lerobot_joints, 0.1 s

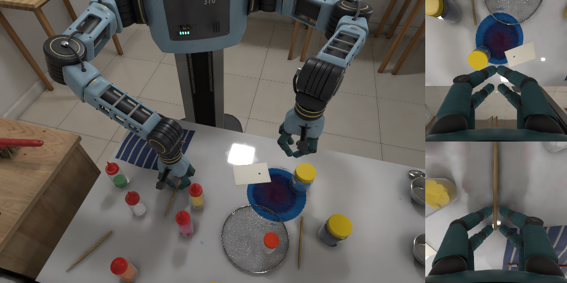R joints 94 27 -113 84 -84 69 -12, 516 -123 15, 0 0 -100, -40 -92 0, 12, tips 19 -14 131, 19 14 131, -19 14 131, -19 -14 131. L joints 94 35 -84 77 -89 99 -72, 556 193 178, 0 0 -100, -40 -92 0, 0, tips 19 8 131, 19 -7 130, -19 -11 131, -19 11 131. Torso joints 608. Base. Camera 916 -40 735, -59 4 -80, 13 99 -4
{"right_j1.pos": 94.1, "right_j2.pos": 27.5, "right_j3.pos": -113.4, "right_j4.pos": 84.1, "right_j5.pos": -84.0, "right_j6.pos": 68.9, "right_j7.pos": -11.6, "right_grip.pos": 10, "right_thumb_x.pos": 18.7, "right_thumb_y.pos": -14.2, "right_thumb_z.pos": 130.9, "right_index_x.pos": 18.6, "right_index_y.pos": 13.5, "right_index_z.pos": 131.0, "right_middle_x.pos": -18.6, "right_middle_y.pos": 13.9, "right_middle_z.pos": 130.8, "right_ring_x.pos": -18.6, "right_ring_y.pos": -13.7, "right_ring_z.pos": 130.8, "left_j1.pos": 93.8, "left_j2.pos": 35.3, "left_j3.pos": -84.1, "left_j4.pos": 76.6, "left_j5.pos": -88.8, "left_j6.pos": 98.6, "left_j7.pos": -72.2, "left_grip.pos": 0, "left_thumb_x.pos": 18.6, "left_thumb_y.pos": 8.1, "left_thumb_z.pos": 131.2, "left_index_x.pos": 18.6, "left_index_y.pos": -6.8, "left_index_z.pos": 130.1, "left_middle_x.pos": -18.6, "left_middle_y.pos": -10.8, "left_middle_z.pos": 131.1, "left_ring_x.pos": -18.6, "left_ring_y.pos": 10.6, "left_ring_z.pos": 131.1, "t1.pos": 607.6, "forward.pos": 0.0, "left.pos": 0.0, "turn_left.pos": 0.0}

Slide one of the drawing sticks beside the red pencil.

{"right_j1.pos": 94.0, "right_j2.pos": 27.5, "right_j3.pos": -113.4, "right_j4.pos": 84.2, "right_j5.pos": -84.1, "right_j6.pos": 68.8, "right_j7.pos": -11.5, "right_grip.pos": 10, "right_thumb_x.pos": 18.7, "right_thumb_y.pos": -12.3, "right_thumb_z.pos": 130.9, "right_index_x.pos": 18.6, "right_index_y.pos": 12.2, "right_index_z.pos": 130.8, "right_middle_x.pos": -18.6, "right_middle_y.pos": 12.1, "right_middle_z.pos": 130.9, "right_ring_x.pos": -18.6, "right_ring_y.pos": -12.1, "right_ring_z.pos": 130.9, "left_j1.pos": 93.8, "left_j2.pos": 35.3, "left_j3.pos": -84.1, "left_j4.pos": 76.5, "left_j5.pos": -88.8, "left_j6.pos": 98.6, "left_j7.pos": -72.2, "left_grip.pos": 0, "left_thumb_x.pos": 18.6, "left_thumb_y.pos": 8.5, "left_thumb_z.pos": 130.9, "left_index_x.pos": 18.6, "left_index_y.pos": -5.5, "left_index_z.pos": 130.0, "left_middle_x.pos": -18.6, "left_middle_y.pos": -10.9, "left_middle_z.pos": 131.2, "left_ring_x.pos": -18.6, "left_ring_y.pos": 10.9, "left_ring_z.pos": 131.2, "t1.pos": 607.6, "forward.pos": 0.0, "left.pos": 0.0, "turn_left.pos": 0.0}
